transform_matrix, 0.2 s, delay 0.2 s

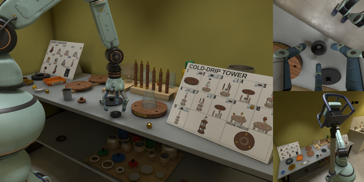R 361 -191 53, 0 0 -100, 0 100 0, 78, tips 0 -47 146, 40 23 146, -41 24 146. Base. Camera -381 -791 473, 79 51 -34, 54 -84 0
matrix: -1.000 -0.001 -0.001 0.361 -0.001 1.000 -0.002 -0.191 0.001 -0.002 -1.000 0.053; gripper: 0.078; thumb: 0.000 -0.047 0.146; index: 0.040 0.023 0.146; middle: -0.041 0.024 0.146
base: 0.000 0.000 0.000

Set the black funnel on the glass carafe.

matrix: -1.000 -0.001 0.000 0.360 -0.001 1.000 -0.003 -0.191 0.000 -0.003 -1.000 0.049; gripper: 0.073; thumb: 0.000 -0.044 0.146; index: 0.036 0.021 0.146; middle: -0.037 0.022 0.146
